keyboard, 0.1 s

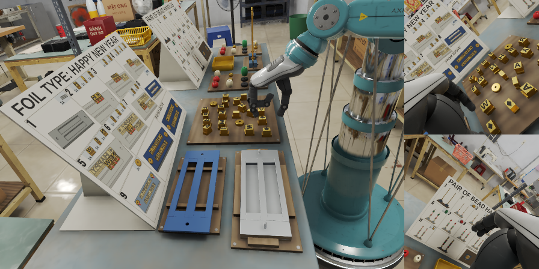R 79 60 954, 0 100 0, -92 0 38, 96, tips 15 -12 123, 21 106 124, 4 106 125. L 116 309 519, 0 100 0, 99 0 -15, 25, tips 15 -18 124, 15 -73 125, 6 -43 74. Base. Camera 379, -7 56 82, 99 13 0

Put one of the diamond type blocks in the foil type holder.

L> s1 x5 thumb 0 -2 0
